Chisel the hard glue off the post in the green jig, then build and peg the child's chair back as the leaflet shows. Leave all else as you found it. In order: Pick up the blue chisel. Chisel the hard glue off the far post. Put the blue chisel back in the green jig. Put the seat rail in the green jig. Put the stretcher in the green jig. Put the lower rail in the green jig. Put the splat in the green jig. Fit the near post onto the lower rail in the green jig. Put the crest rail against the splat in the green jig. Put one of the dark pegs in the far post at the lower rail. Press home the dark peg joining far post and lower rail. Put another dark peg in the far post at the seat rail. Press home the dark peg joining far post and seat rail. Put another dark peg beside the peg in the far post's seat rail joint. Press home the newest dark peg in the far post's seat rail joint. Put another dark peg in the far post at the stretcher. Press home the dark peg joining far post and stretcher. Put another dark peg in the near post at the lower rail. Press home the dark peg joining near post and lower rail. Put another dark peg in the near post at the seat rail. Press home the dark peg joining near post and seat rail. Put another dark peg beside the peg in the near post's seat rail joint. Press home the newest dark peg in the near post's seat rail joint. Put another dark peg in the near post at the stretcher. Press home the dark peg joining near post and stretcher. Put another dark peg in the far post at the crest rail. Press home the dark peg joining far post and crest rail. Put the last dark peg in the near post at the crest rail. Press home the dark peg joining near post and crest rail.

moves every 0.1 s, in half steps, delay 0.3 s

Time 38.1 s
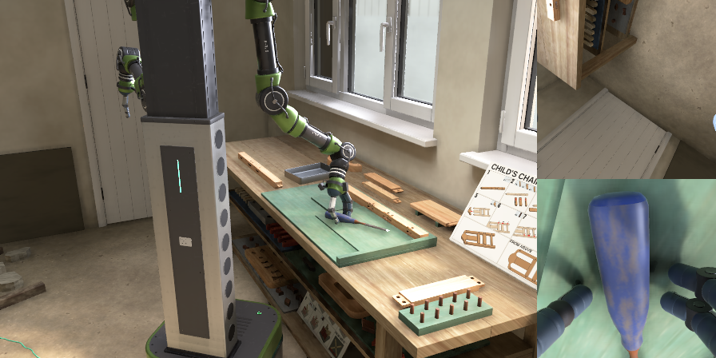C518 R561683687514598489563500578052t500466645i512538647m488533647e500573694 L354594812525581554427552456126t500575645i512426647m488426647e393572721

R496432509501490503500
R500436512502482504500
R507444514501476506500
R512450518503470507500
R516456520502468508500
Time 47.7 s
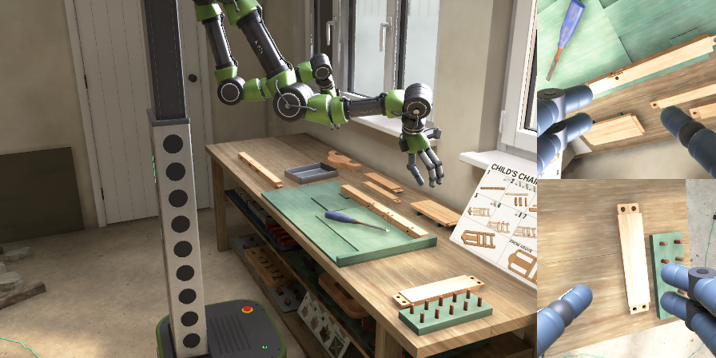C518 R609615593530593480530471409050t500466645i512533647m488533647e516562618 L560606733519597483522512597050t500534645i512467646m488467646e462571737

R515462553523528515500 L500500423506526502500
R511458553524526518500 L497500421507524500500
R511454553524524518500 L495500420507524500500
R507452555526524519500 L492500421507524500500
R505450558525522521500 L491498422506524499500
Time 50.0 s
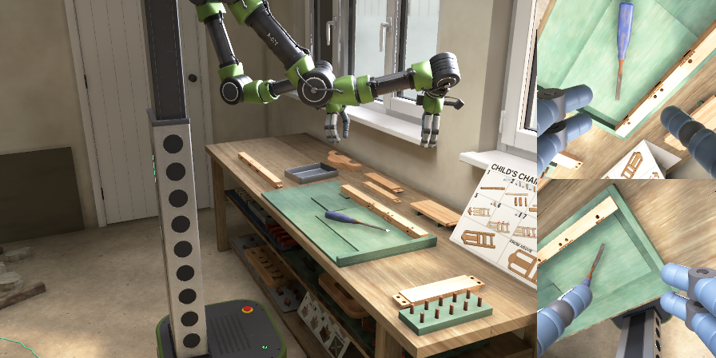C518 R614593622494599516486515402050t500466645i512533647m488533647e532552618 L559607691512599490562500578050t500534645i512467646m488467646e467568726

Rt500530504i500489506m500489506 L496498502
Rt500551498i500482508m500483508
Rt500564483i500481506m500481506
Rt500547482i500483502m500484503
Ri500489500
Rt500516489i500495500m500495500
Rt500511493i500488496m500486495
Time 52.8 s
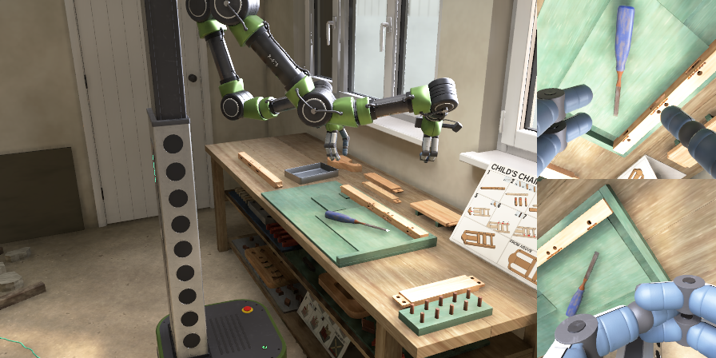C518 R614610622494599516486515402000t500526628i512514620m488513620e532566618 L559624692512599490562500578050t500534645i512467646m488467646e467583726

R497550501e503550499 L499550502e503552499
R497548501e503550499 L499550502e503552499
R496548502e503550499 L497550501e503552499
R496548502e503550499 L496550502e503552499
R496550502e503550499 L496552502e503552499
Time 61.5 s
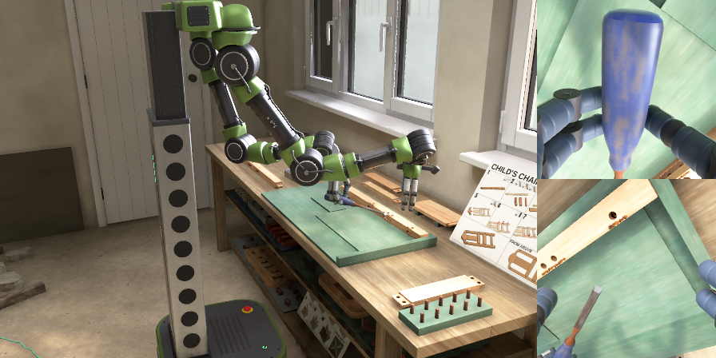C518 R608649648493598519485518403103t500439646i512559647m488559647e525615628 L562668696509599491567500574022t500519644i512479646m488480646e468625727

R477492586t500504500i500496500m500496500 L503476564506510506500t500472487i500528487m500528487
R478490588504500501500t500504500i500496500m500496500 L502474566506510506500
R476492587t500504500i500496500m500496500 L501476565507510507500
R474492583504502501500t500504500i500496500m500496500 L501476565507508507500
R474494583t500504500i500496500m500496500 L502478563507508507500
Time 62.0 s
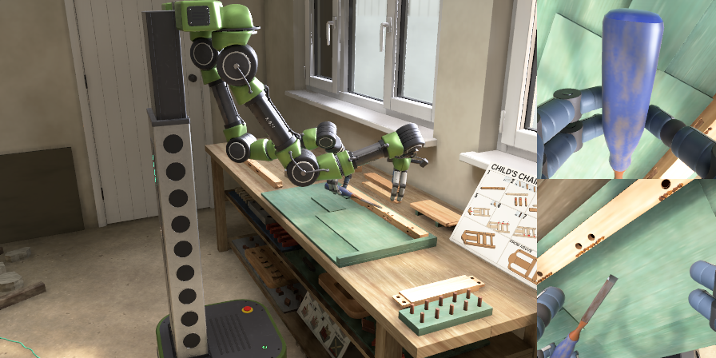C518 R604648666492598520485519403091t500445646i512553647m488554647e522617634 L563663710503600494572502569022t500519644i512479646m488480646e469625730

R477494583504502501500t500504500i500496500m500496500 L502478563506508509500
R479494584t500504500i500495500m500496500 L503476564506510509500
R479496584t500504500i500495500m500496500 L504474567505510508500
R477494586503500502500t500504500i500495500m500496500 L508474568506510506500
R476492585t500504500i500495500m500495500 L508476568506510506500
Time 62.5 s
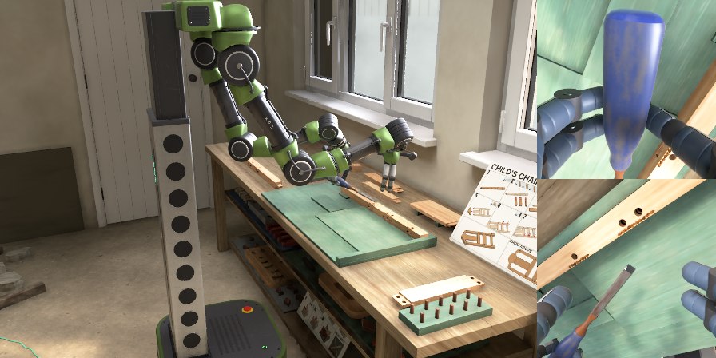C518 R599647684491597523484521404080t500451646i512548647m488548647e518618640 L563659723497600499577503564022t500519644i512479646m488480646e470625732

R474494583504500501500t500505500i500495500m500495500 L507476567507510507500
R474502581i500495500m500495500 L503476564507510507500
R474514576t500505500i500495500m500495500 L501476565507510507500
R472526572t500505500i500495500m500495500 L500478562507510507500
R470534571t500505500i500495500m500495500 L503480562507510507500
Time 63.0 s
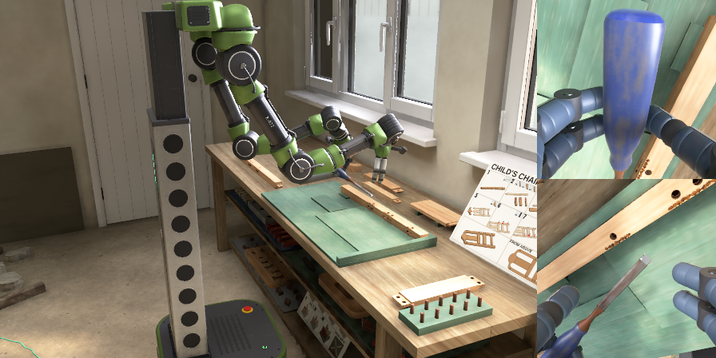C518 R595646700490597524483523404068t500456646i512541647m488542647e517619646 L565655736492600503581505559022t500519644i512479646m488480646e473624735

R468538570t500505500i500495500m500495500 L508484560511510509500
R470538569t500505500i500495500m500495500 L513488556513512509500
R473538563t500505500i500495500m500495500 L521490552515512510500
R476534556t500505500i500495500m500495500 L524492544514512507500
R480526545t500505500i500495500m500494500 L520494535513510506500
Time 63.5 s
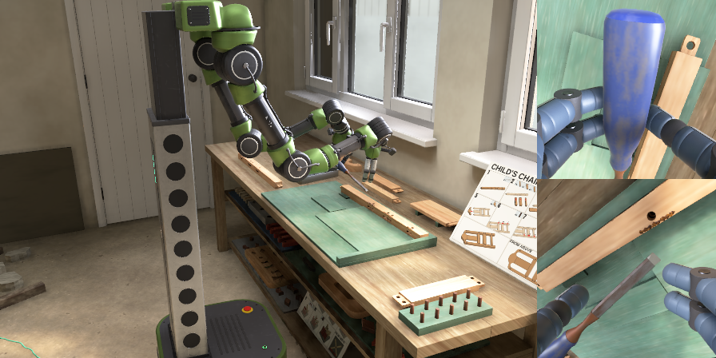C518 R589652717490596525483523404053t500464646i512534647m488535647e514619651 L566650751486598510585507552022t500519644i512479646m488480646e477623738

R485516531t500506500i500494500m500494500 L514496523509508504500
R492506516t500506500i500494500m500494500 L506498513
Rt500506500i500494500m500494500
Rt500506500i500494500m500494500
Rt500506500i500494500m500494500
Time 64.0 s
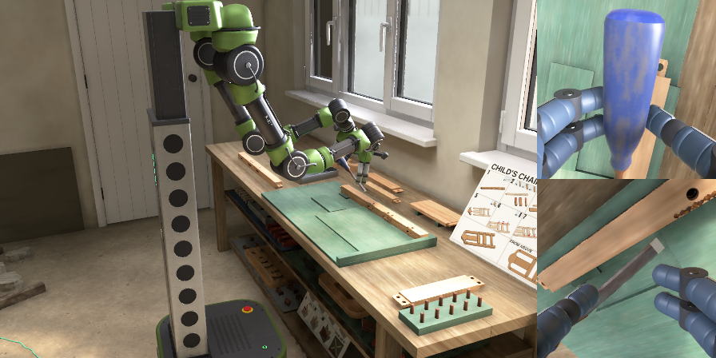C518 R585658727491596525483523404038t500472646i512526647m488527647e512619654 L570650759482596520588507547022t500519644i512479646m488480646e482621740

Rt500506500i500494500m500494500
Rt500506500i500494500m500494500
Rt500506500i500494500m500494500
Rt500506500i500494500m500494500 L499498497
R498500499t500506500i500494500m500494500
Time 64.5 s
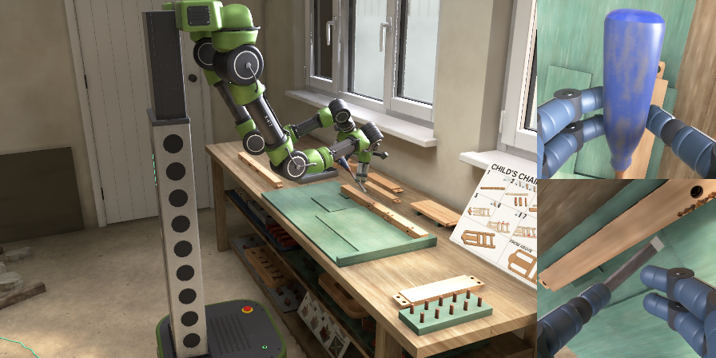C518 R585658728491596525483523404022t500480646i512519647m488519647e512619655 L570650760482596521588506546022t500519644i512479646m488480646e482621740

Rt500506500i500494500m500494500
Rt500506500i500494500m500494500
R498498499t500506500i500494500m500494500
Rt500505498i500496498m500496498
Rt500515493i500488495m500488495
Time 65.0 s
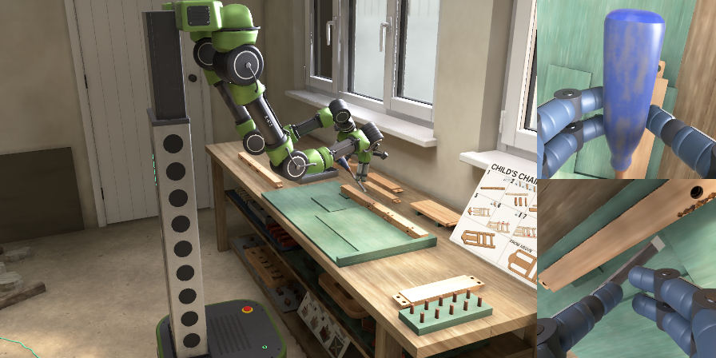C518 R585659728491596525483524404003t500490646i512509647m488510647e512619655 L571650759482596521588506546022t500519644i512479646m488480646e482621740

Rt500524484i500480489m500480489
R498500499t500529479i500475486m500475486e504504501 L498498499e504504501
R498508499e504514501 L498508499e504514501
R498524499t500523484m500479488e504528501 L498522499e504528501
R498536499i500481488m500481489e504540501 L498536499e504540501
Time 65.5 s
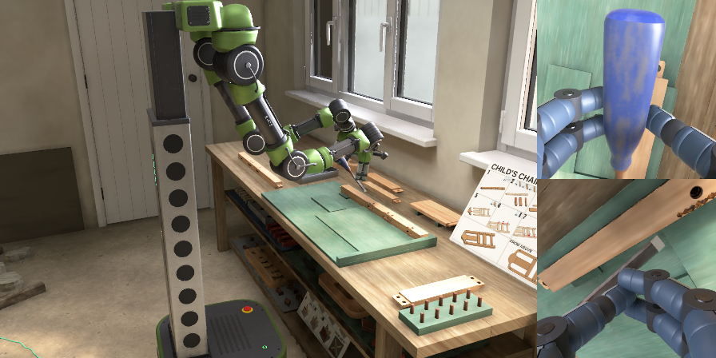C518 R585659727491596525483524404000t500499642i512502645m488502645e512619655 L571650759482596521588506546022t500519644i512479646m488480646e482621740

R498540499e503542502 L498540499e504542501
R500530500 L498530499
hold
hold
hold
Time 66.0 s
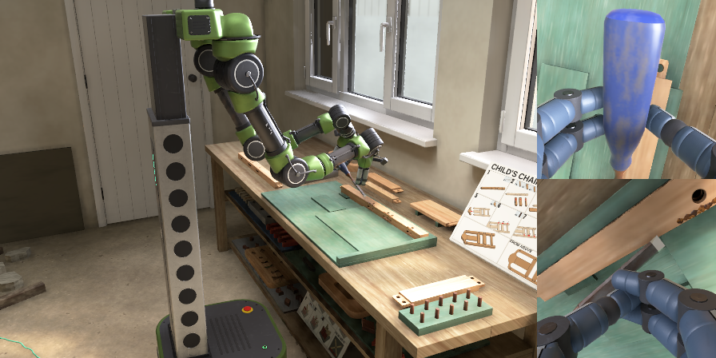C518 R585664727491596525483523404000t500502641i512498644m488499644e512625655 L571655759482596521588507546022t500519644i512479646m488480646e482627740

hold
Lt500472488i500528487
hold
R498500499
R499506497 L498500499t500471486i500526487m500526488
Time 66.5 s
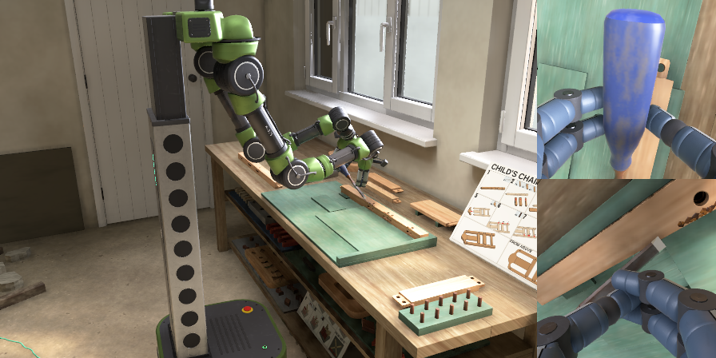C518 R585666727491596525483524404000t500502641i512498644m488499644e512627655 L571657759482596521588506546022t500519644i512479646m488480646e482628740

R499512497 L499504497
R501518496 L501508496
R501518496 L501508496
R501518496 L502508497
R499516497 L501506498
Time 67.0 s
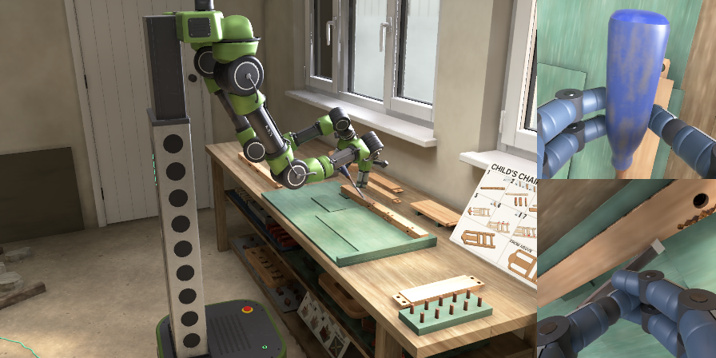C518 R585667727491596525483524404000t500502641i512498644m488498644e512627655 L571658759482596521588506546023t500521645i512481645m488482645e482628740

R498514499 L499504497
R498510499
hold
R498502499
R498504499
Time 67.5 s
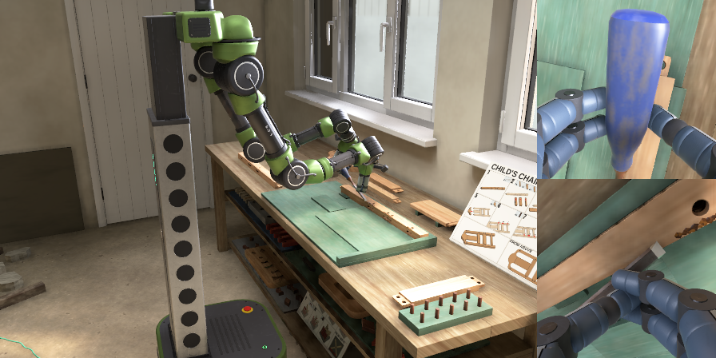C518 R585671727491596525484523404000t500502641i512498644m488498644e512627654 L571659759482596521588507546023t500521645i512481645m488482645e482628739

R498504499
R498504499
R498504499
hold
hold
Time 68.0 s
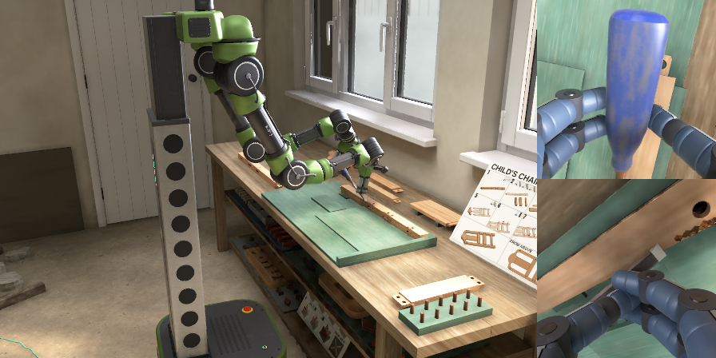C518 R586672727491596525483524404000t500502641i512498644m488498644e512627654 L571660758482596521588506546023t500521645i512481645m488482645e482629739

hold
R499500502 L500498500
R500502500
R500504500 Lt500469485i500525488m500524489
R498506499
R497508501i500482489 L500496500
R497508501
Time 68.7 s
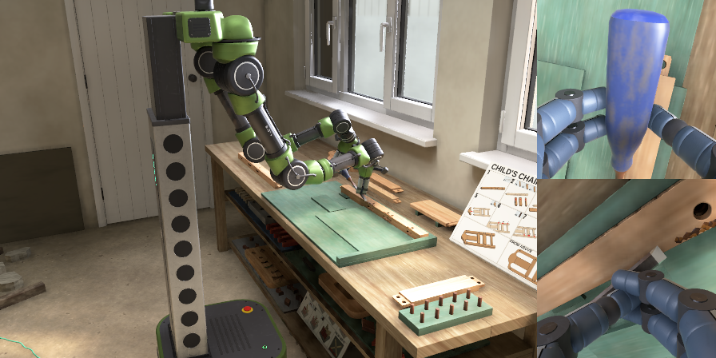C518 R586673727491596525483524404000t500502641i512498644m488498644e512627654 L571660758482596521588506546023t500521645i512481645m488482645e482628739

R499510502
R498512503
hold
R496512502
hold
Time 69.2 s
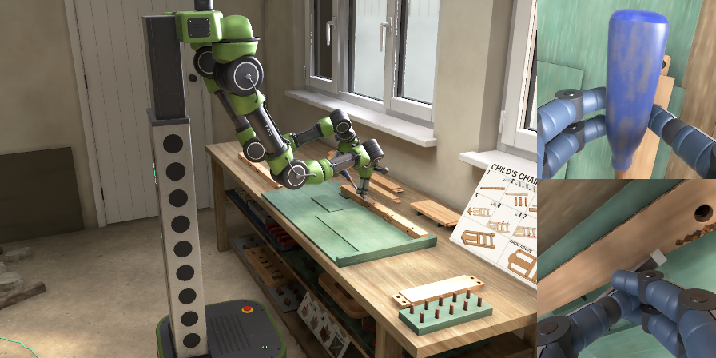C518 R586674727491596525484524404000t500503640i512498643m488499644e512627654 L571660758482596521589506546022t500521645i512481645m488482645e482628739

hold
R498512496 L502498497
R499512490 L505498492
R502512487 L506498487
R501512484 L505498484
R500510486t500519486 L504498483
R500510486t500518487i500485491m500483489 L504498483
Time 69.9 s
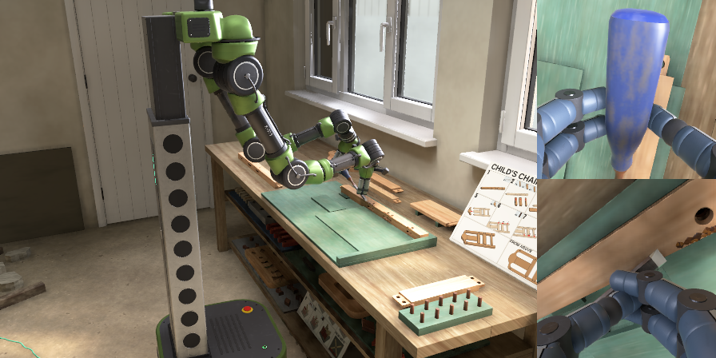C518 R586674726491596525484524404000t500504640i512497642m488499644e512627654 L572660758482596521588506546022t500521645i512481645m488481645e483628739

R502508487 L505498482
R502508487t500518487m500483489 L505498482
R502508487 L507498483
R502506487t500516489i500487492m500485491 L507500483
R504506486t500513492i500490495m500488494 L507500483
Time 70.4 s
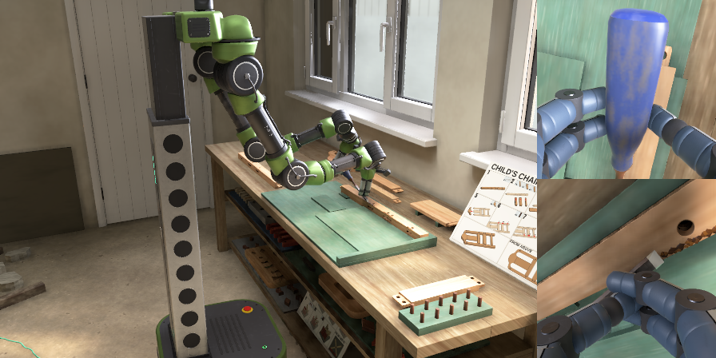C518 R588675724491596525483524404000t500505639i512495642m488497642e512627653 L573660755482596521588506546022t500521645i512481645m488482645e484628738

R504506486t500510495i500493497m500491496 L505500484
R503506485t500506497i500496498m500494497 L504498483
R502506487t500503499i500498499m500497498 L504498483
R502506487t500500501i500501501m500499500 L505498482
R502504487t500502500i500499500m500497499 L505500482
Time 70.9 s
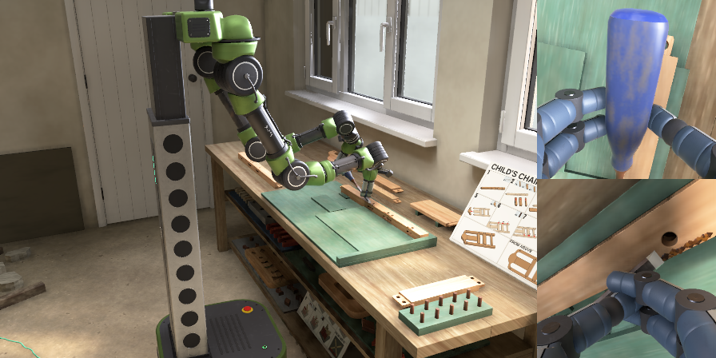C518 R589674721491596525483524404000t500505639i512495642m488497643e513627652 L574660753482596521588506546022t500521645i512481645m488482645e485627737

R500506486t500503499i500497500m500496499 L505500484
R500506486t500502500i500498500m500497499 L505498484
R500506486t500501500i500499500 L505498484
R500506486t500500501i500500501m500499500 L505498484
R500506486t500499501i500501501 L505498484
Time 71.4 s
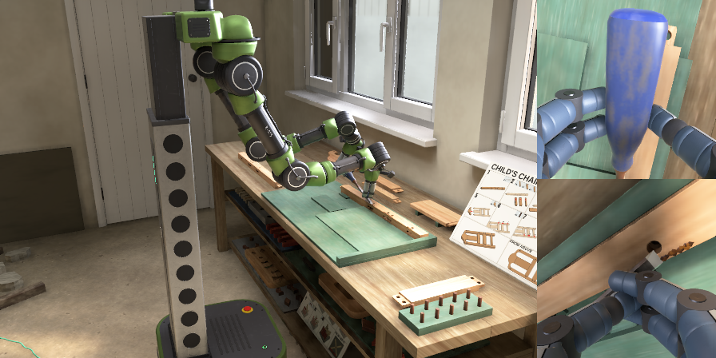C518 R590674718491596525483524404000t500505640i512496642m488498643e513627651 L575660750482596521588506547022t500521645i512481645m488482645e486627736

R502506487 L507496483
R502508487 L505498482
R502508487 L505498482
R500508486m500497499 L505500482
R500508486t500500501i500500501 L507500483
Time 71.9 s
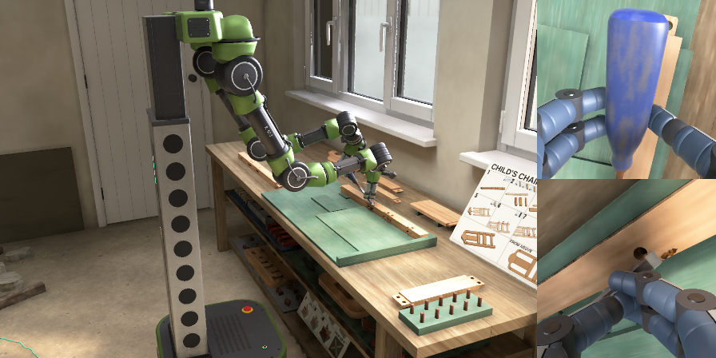C518 R591674715491596525483524404000t500504640i512496643m488499644e513627650 L576659747482596521588506546022t500521645i512481645m488482645e487626735

R500508486t500501500 L507500483
R500508488 L505498482
R502508487t500499501i500502501m500498499 L505498482
R502508487i500501501 L505498482
L504498486
